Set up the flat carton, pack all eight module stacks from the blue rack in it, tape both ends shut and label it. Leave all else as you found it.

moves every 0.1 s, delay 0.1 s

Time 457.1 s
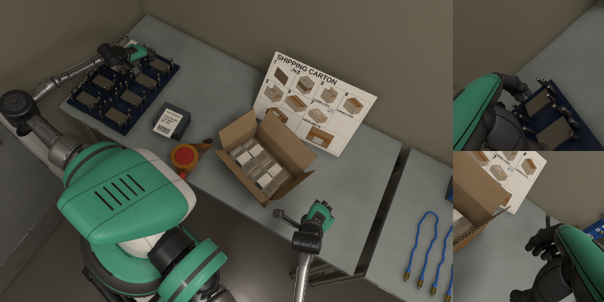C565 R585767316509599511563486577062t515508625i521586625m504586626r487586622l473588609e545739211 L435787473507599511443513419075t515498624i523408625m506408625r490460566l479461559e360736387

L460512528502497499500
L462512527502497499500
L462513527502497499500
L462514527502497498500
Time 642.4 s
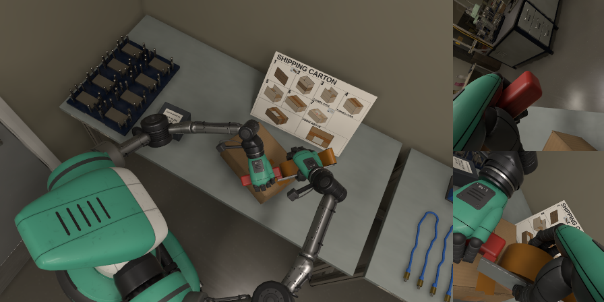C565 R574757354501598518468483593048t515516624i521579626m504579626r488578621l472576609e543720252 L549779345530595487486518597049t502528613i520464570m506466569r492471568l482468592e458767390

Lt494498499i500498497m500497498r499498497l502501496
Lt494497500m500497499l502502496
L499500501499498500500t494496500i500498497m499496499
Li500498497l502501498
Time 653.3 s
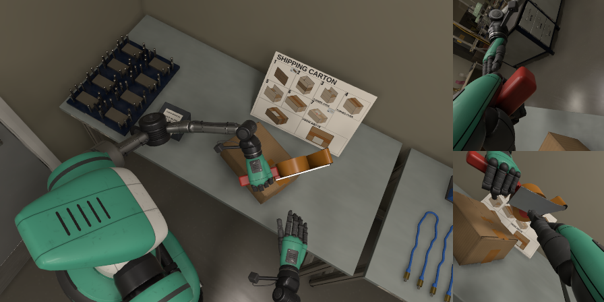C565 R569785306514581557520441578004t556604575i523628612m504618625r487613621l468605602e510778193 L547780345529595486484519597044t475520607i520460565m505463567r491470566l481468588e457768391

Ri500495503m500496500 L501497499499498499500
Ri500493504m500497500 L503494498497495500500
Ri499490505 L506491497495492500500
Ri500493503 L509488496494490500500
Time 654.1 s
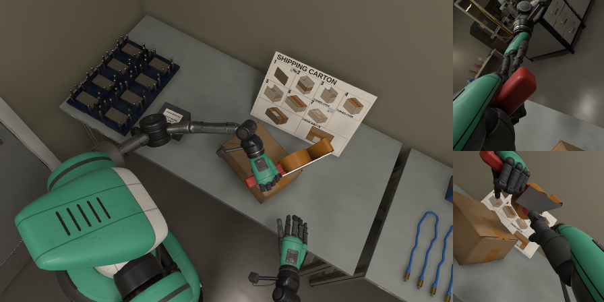C565 R569785306514581557520441578000t555604575i522606624m504612624r487610621l468605602e510778193 L552775342529593479465531588044t475520607i520461565m505463567r491470566l481468588e457768391

L510487496492488501500
L510487496492488501500
L510487497492488501500
L510487497492488500500
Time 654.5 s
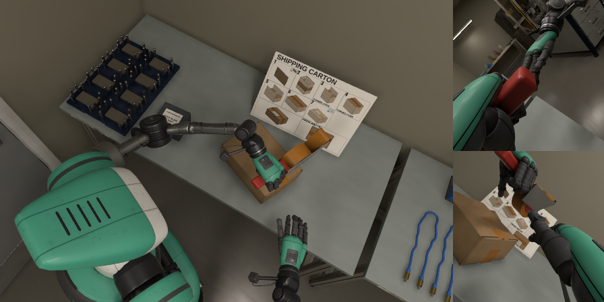C565 R569785306514581557520441578000t555604575i522606624m504612624r487610621l468605602e510778193 L555771340530591472451539578044t475520607i520461565m505463567r491470566l481468588e457769390

L510487498492488500500
L510487497492488501500
L510487497492488501500
L510487498493488501500
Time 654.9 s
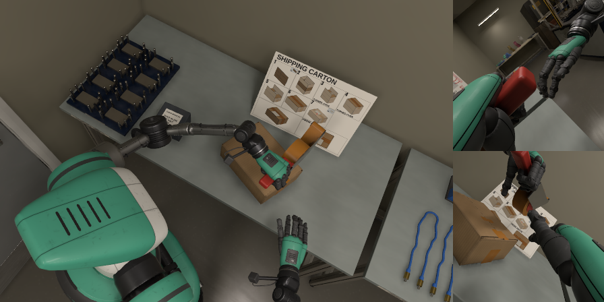C565 R569785306514581557520441578000t555604575i522606624m504612624r487610621l468605602e510778193 L561765339533588464436548560044t475521607i520461565m505463567r491470566l481468588e457770390

L510487498492488501500e500496501
L511487497492489501500
L510487497492489500500
L510488498491489500500
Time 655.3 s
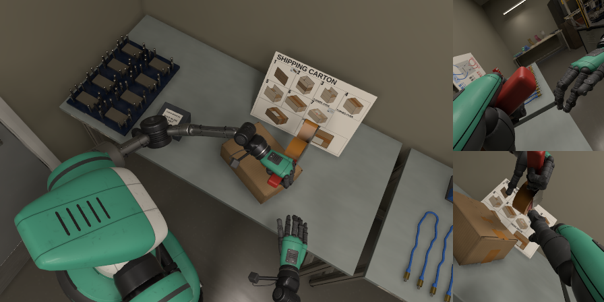C565 R569785306514581557520441578000t555604575i522606624m504612624r487610621l468605602e510778193 L565761338536584459427552544044t475521607i520461565m505463567r491470566l481468588e458769389

L510487499491489501500
L511487499491489501500
L511487499492489501500
L510488499491489501500
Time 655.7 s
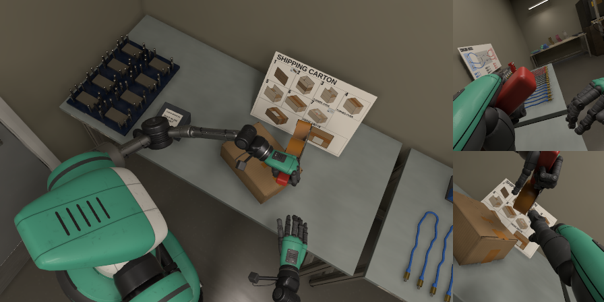C565 R569785306514581557520441578000t555604575i522606624m504612624r487610621l468605602e510778193 L570755337541577452420556521044t475521607i520461565m505463567r491470566l481468588e459769388

L510486499491489500500
L510486499491489500500
L508489499494492500500t506504501i500497499m500497498
Lt510506502
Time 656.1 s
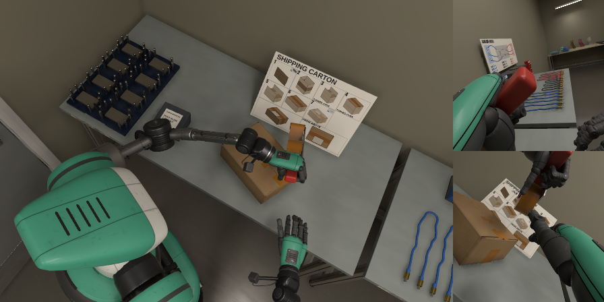C565 R569785306514581557520441578000t555604575i522606624m504612624r487610621l468605602e510778193 L575750336548570448417556500044t475521607i520461565m505463567r491470566l481468587e461769386

L500498500501499500500t509506501i500496500l502501497
Lt506505500m500498497
Lt504504498i501498497m500498495
L502496500500497500500t504503499i501499496m500499495l502500498
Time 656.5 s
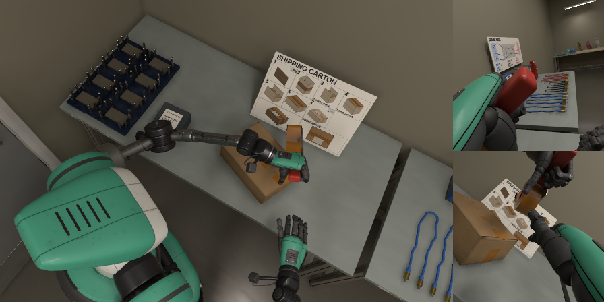C565 R569785306514581557520441578000t555604575i522606624m504612624r487610621l468605602e510778193 L576749336550569447417556495050t485526609i520459567m505462568r491470566l481469586e461769386

L506492500495494500500
L509489499492491501500
L510488499490490501500t488494499m500497498
L511487499490490500500t489494500i499499496l502500498
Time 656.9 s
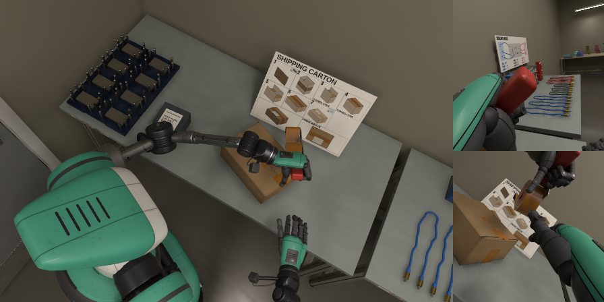C565 R569785306514581557520441578000t555604575i522606624m504612624r487610621l468605602e510778193 L579747336553565445418554485053t489529608i521459566m506463567r491470566l481468586e463770384

L511488500490490500500t490494499i499499495
L511488500490490500500t491498496m499498497l502500497
L511489500489491500500t492501494i499499494m499498496
L511489499489491500500t495501496i500499494e509502486
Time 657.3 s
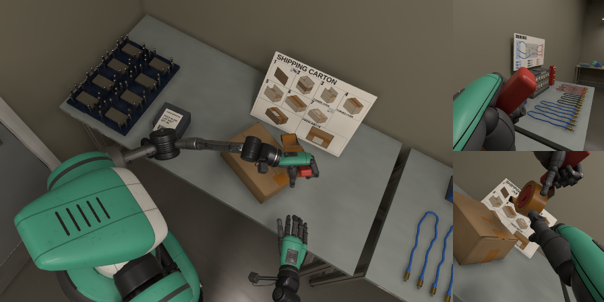C565 R569785306514581557520441578000t555604575i522606624m504612624r487610621l468605602e510778193 L584742336561556443421550464043t477519609i520460565m505462567r491470566l481468585e466772378

L511489499490490500500e509499488
L511489499490490500500e508496491
L511488499489491499500e507493492
L510490500489491499500e506493493
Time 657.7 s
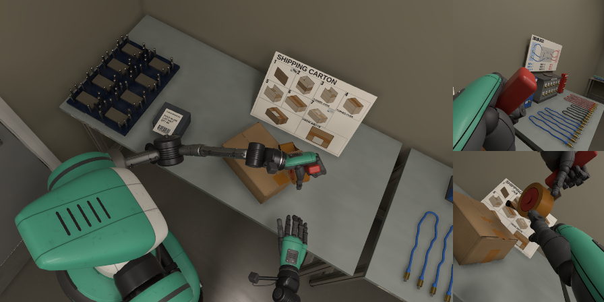C565 R569785306514581557520441578000t555604575i522606624m504612624r487610621l468605602e510778193 L589738336567547443426543448043t472519605i520460565m505462567r491470565l481468584e470772373

L510490500489491499500e507493492
L511491500489491499500e508493491
L512490499489491499500e508490491
L511491499489490499500e508490491
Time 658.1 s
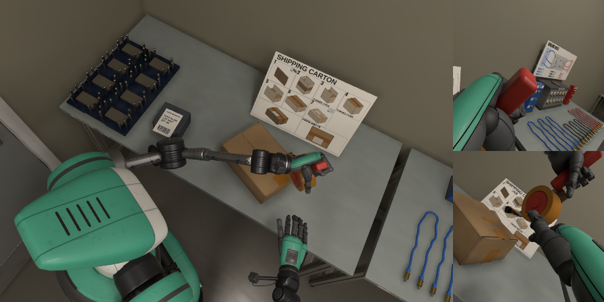C565 R569785306514581557520441578000t555604575i522606624m504612624r487610621l468605602e510778193 L595734336576534445436533431043t472520605i520460565m505462566r491469565l481468584e473770370

L509491499489490498500e508491490
L508492499489491498500e507492489
L508491499489491497500t510506502i501497499m501497497r500499499l502500498e507490489
L507491498489491497500t510505503i502497500m502497498e507489490
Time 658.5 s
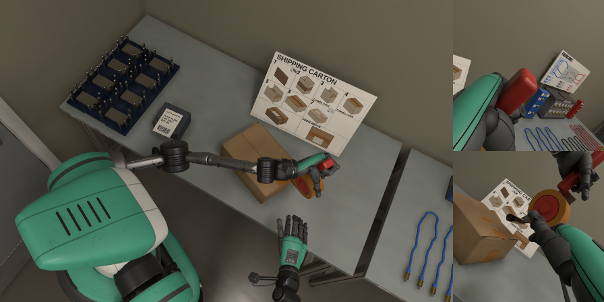C565 R569785306514581557520441578000t555604575i522606624m504612624r487610621l468605602e510778193 L600730336584522451446522418043t472520605i520460565m505462566r491469565l481468584e476766365

L507492498489491497500t508504502m503497497r499499498l502500498e507488490
L506492498490492498500t503502500l502500498e507488490
L505494499492493499500t501501500i501498497m501498496r499498498l502500498e506489491
L503496500495496500500t500499500i500499495m499498496
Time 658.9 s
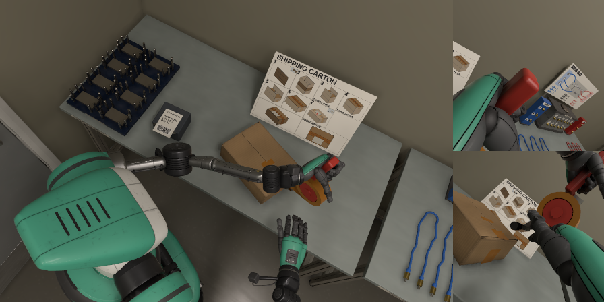C565 R569785306514581557520441578000t555604575i522607624m504612624r487610621l468605602e510778193 L603727336590510459458510410050t481525608i521459567m507461566r490469564l481468582e478762361

L501497500498498500500
hold
L499499500500500501500t511501505i499498496m498498497l502500498
Lt510501505
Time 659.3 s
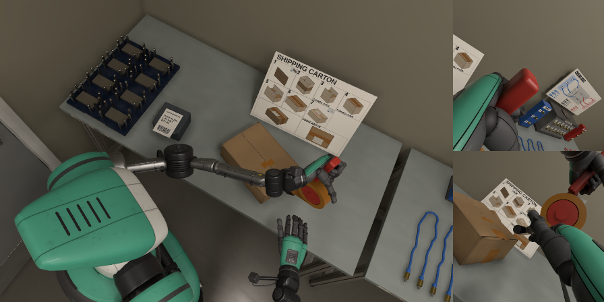C565 R569785306514581557520441578000t555604575i522607624m504612624r487610621l468605602e510778193 L604726336592508462461506408050t481525607i521459565m506461566r490468563l481468582e479761359

Lt509501504i498499496m498498497l502500498
L499499500500500501500t508500503l502500498
Lt509501502i500499495
Lt508502501i501500495m501498497l502500498
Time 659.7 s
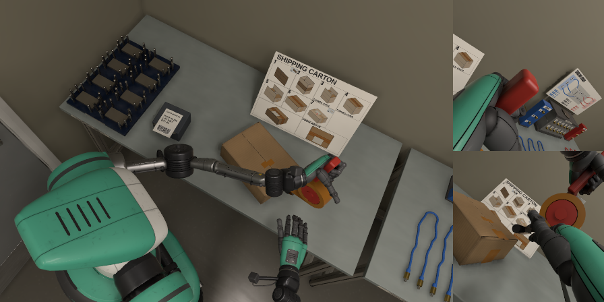C565 R569785306514581557520441578000t555604575i522607624m504612624r487610621l468605602e510778193 L604726336592508462461506408050t491525612i519459565m504461566r490468563l481468581e479761359

hold
L499498499500500501500
R496500504
R489502510
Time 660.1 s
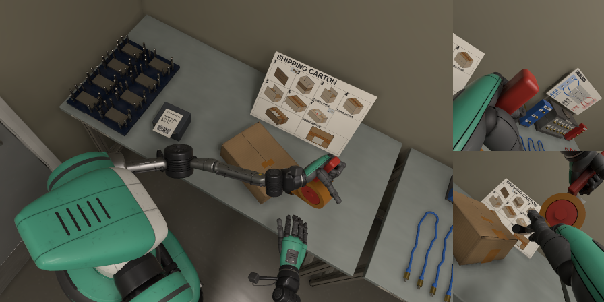C565 R569785306514581557520441578000t555604575i522607624m504612624r487610621l468605602e510778193 L604726336592508462461506408052t500527614i520460565m505461565r490468563l480469579e479761359

R481505517
R475507522
R471508526e507497503
R470508528
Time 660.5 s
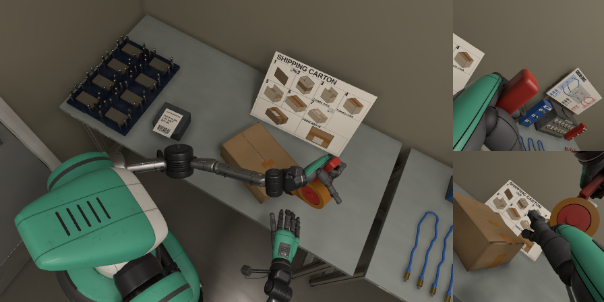C565 R563787312514581557521441578000t555604575i522607624m504612624r487610621l468605602e512776193 L604726336592508462461505408052t500527614i520460565m505461565r490468563l480469579e479761359

R470508528501500499500 L499499500
R471508527
R472509527501501500500 L500500499e500498503
R473509528 L501503498501501501500e500496503
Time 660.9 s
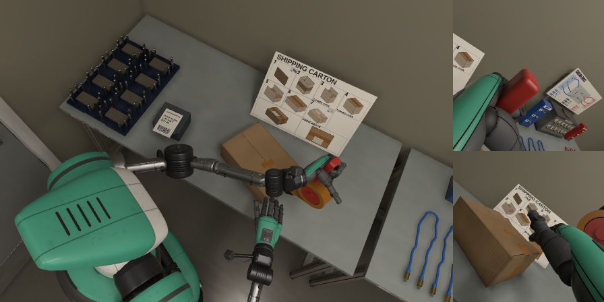C565 R551791324515581557520441578000t555604575i522607624m504612624r487610621l468605602e514782198 L604726336592508462461505408052t500527614i520460565m505461565r490468563l480469579e479761359

R475509530 L502508496e499496504
R477508532501500499500 L502509494502502501500e499494505
R481510532 L502514493503502501500e499494506
R486507532501501499500 L503514494504502501500e499493506
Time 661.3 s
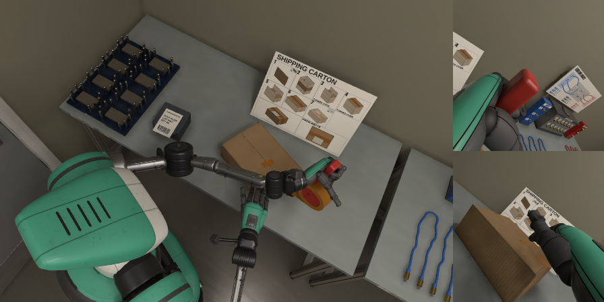C565 R542794334515580558521440578000t555604575i522607624m504612624r487610621l468605602e511797211 L605728334592508461460506408052t500527614i520460565m505461565r490468563l480469579e479759361

R490506532 L503514494e499492505
R492506531501501500500 L503514495503502501500e500493504
R495506531i500503499 L503514496504502501500e499492504
R497507531 L501514497504502502500e499492506
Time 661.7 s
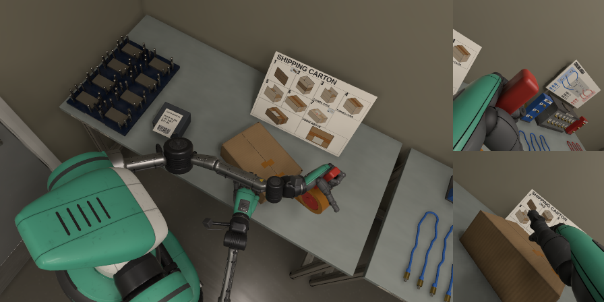C565 R536798348516580558521440577000t555604575i522607624m504612624r487610621l468605602e508806226 L606735332591510459458510410052t500527614i520460565m505461565r490468563l480469579e479757363

R498508528501500499500 L500514498503501502500e499493506
R499509522 L499515499e499494506
R499509515501501500500 L500514499502501501500e499493504
R500508509 L500516499e499496503
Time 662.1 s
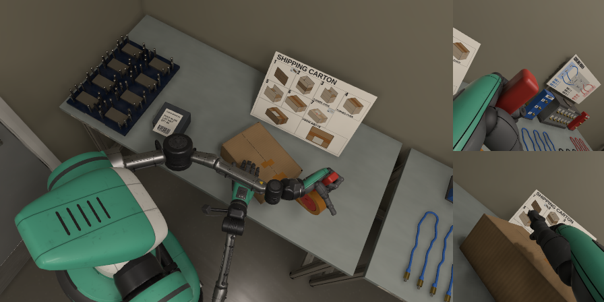C565 R535801361517579559522439576000t555604575i522610623m504612624r487610621l468605602e507810237 L607742331590512458456514411052t500527614i520460565m505461565r490468563l480469579e479755365

R499508505 L500515500501500502500
R500509503 L500516500501500502500
R500509503 L500515500502500502500
R500510503 L499516500
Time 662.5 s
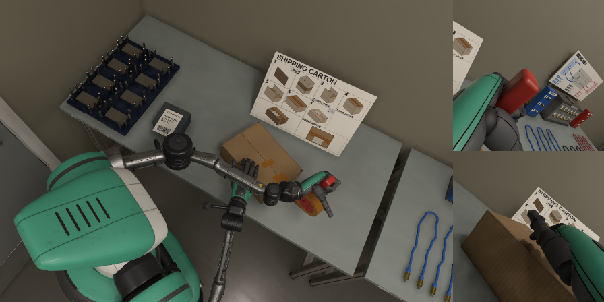C565 R535805364517579559522439576000t555604575i522610623m504612624r487610621l468605602e506811240 L607748331589514457456514412052t500527614i520460565m505461565r490468563l480469579e478755365

R499510502 L499513500501500502500
R499507501 L499510500e500502500
R499506500m500499501 L499506500501500501500
Rm500497502
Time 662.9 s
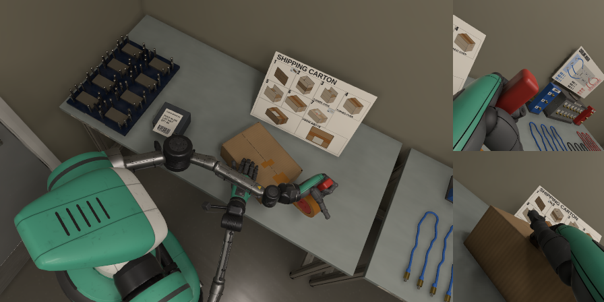C565 R536808365517578560522438575000t555604575i522611622m504613624r487610621l468605602e504811240 L607755330589516457455515412052t500527614i520460565m505461565r490468563l480469579e478758365

Ri500498501m500495502
Ri500496502m500492503r501498501
Rm501490503r501497501
Ri500495502m501489502r501496501
Ri501495502m501489502
Rm501490502 L500499501
Rm502490501r500499501
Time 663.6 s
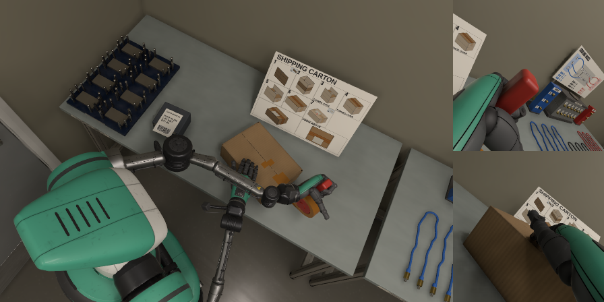C565 R536808365518578561522437574000t555604575i522610623m504611625r488608621l468605602e504811239 L607756331589516458455516412052t500527614i520460565m505461565r490468563l480469579e478758365

Ri501497501r500501500
Ri500498501m501491501r499502500
Rm501492502r499503499
Ri499498501m500492502r498503499
Ri499498501m500492503r500501499 L499499502
Rm499492503r500499500 L498500503501500501500
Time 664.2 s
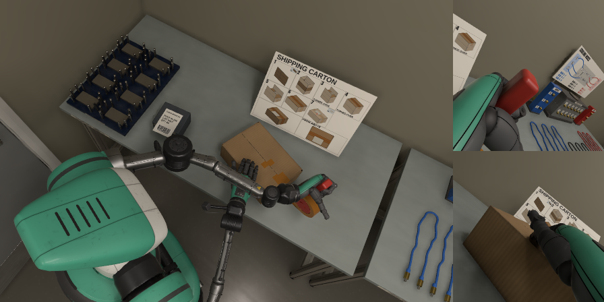C565 R536808365518578560522437574000t555604575i521610622m504612624r486612620l468605602e504811240 L607756331589516457455516412052t500527614i520460565m505461565r490468563l480469579e478758365

R499506499 L497501504501499502500
R499506499497500501500 L497501505502499502500
R499507499i501498501m501491503r501499500 L497501506
R499507500496500501500m502489502 L496501507502500502500t492501497i501497498m500498498
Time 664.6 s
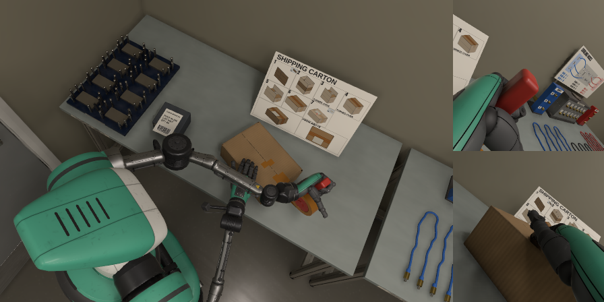C565 R535808365518578560522437575000t555604575i521611622m503613625r487611620l468605602e504811239 L606757333589517459456517412052t500527614i520460565m505461565r490468563l480469579e477759366

Ri502497501 L496501506t489499497i501497499l502500498
R499508499i502497501m503489502r500499501 L496501507502500502500m501498497
Ri502496502m503488502 L496501508502499503500t494499498l502500498e497496508
R499509499496499501500i501495502r500498501 L495501507503499503500t498499499i500498497m500498496l502500498
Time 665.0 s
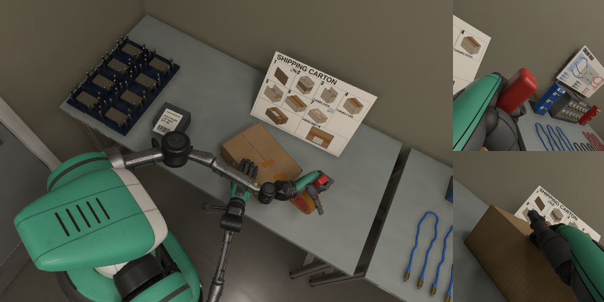C565 R535809365518578560522438575000t555604575i522612621m504614624r487611620l468605602e504811239 L605758335589518459456517412052t490526611i521459566m506461566r490468564l481468578e476759369

Rm501486503r499496502 L496500506t500499500i500499496
Ri500495502r499495502 L497501505
R498509500496500502500i499495502m500486503r499494502 L498500504
Ri498495502m500486503r499494501
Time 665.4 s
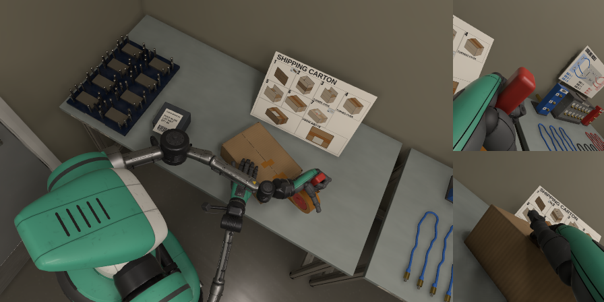C565 R535809365518578560522438575000t555604575i522612622m504614624r487611621l468605602e504811239 L604758336590519460457517412051t491527610i521459565m506461566r490468565l481468577e475759371

Rm499486503r499495501 Lt488497497i500498497m499498496l502500498
Rr500495501
Rm501486503r501495501 L499500503503500503500t489497497i499498497l502500498
Ri501495502m502486503r502494501 L498501503504500503500t489497495i499498496m499499495
